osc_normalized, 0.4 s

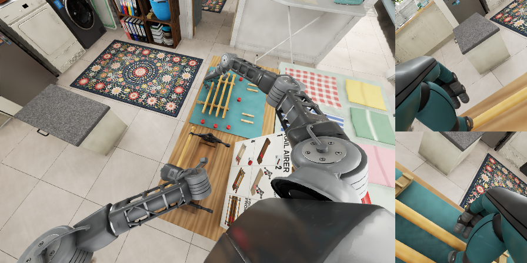R 566 -589 901, -13 -6 -99, 90 42 -14, 28, tips 15 25 124, 23 68 125, 6 68 125, -10 40 66. L 336 -33 969, 8 4 -100, -92 -38 -9, 21, tips 15 -30 124, 24 -65 125, 6 -65 125, -10 -42 56. Base. Camera 201 -45 1588, 28 -31 -91, -74 -67 0

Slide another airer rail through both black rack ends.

[0.000, 0.004, -0.008, 0.000, 0.000, 0.000, 0.42, 0.000, 0.000, 0.000, 0.000, 0.000, 0.000, 0.000, 0.000, 0.000, 0.000, 0.000, 0.000, 0.053, -0.119, 0.087, 0.000, 0.000, 0.000, 0.42, 0.000, 0.000, 0.000, 0.000, 0.000, 0.000, 0.000, 0.000, 0.000, 0.000, 0.003, 0.033, 0.000, 0.000, 0.000]
